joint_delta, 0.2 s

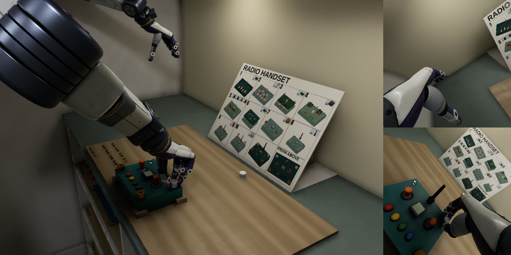R joints 9 79 -57 118 13 -29 62, 380 -340 65, 0 0 -100, 97 26 0, 10, tips 16 34 124, 24 58 125, 5 60 124, -10 43 56, -22 42 51. L joints 94 37 -107 90 -122 56 -114, 663 167 269, 0 0 -100, -100 1 0, 96, tips 15 12 123, 21 -106 124, 4 -106 125, -13 -106 122, -28 -104 102. Torso joints 886. Base. Camera 21 -934 509, 53 75 -39, 82 -58 0

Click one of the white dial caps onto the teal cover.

R501501500502503499499490t502525490i498490496m500490496r500500500l501500500 L500500500499500500500500t500500500i500500500 B500500500
